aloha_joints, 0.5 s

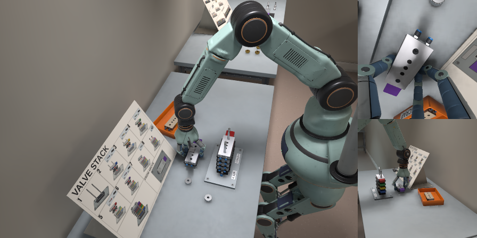R joints -18 39 105 -5 29 22, 445 155 24, -1 0 -100, 100 1 -1, 33, tips 0 -58 146, 6 6 146, -5 6 146. Torso joints 282. Base. Camera 208 827 887, 27 -68 -68, -95 -31 -6
[-0.317, 0.681, 1.837, -0.083, 0.510, 0.376, 0.23, 0.000, -0.058, 0.146, 0.006, 0.006, 0.146, -0.005, 0.006, 0.146, 0.282, 0.000, 0.000, 0.000]

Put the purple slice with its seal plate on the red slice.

[-0.319, 0.640, 1.844, -0.078, 0.544, 0.372, 0.24, 0.000, -0.025, 0.141, -0.021, -0.013, 0.122, 0.020, -0.013, 0.123, 0.282, 0.000, 0.000, 0.000]
